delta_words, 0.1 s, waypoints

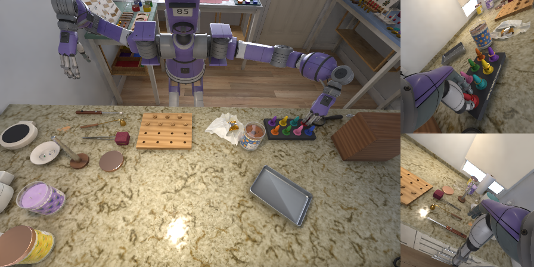R -491 487 680, 0 100 0, -7 0 -100, 96, tips 15 -12 123, 21 106 124, 4 106 125, -13 107 122. L 535 640 547, 0 100 0, 57 0 82, 15, tips 16 -30 125, 24 -59 126, 6 -60 126, -10 -42 56. Base. Camera 694, 3 82 58, 100 -4 0

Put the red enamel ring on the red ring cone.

R up 1 ccw 1t500500500 L up 2 tipaway 0 open 2t500500500i500498500m500498500r500500500 B500501500
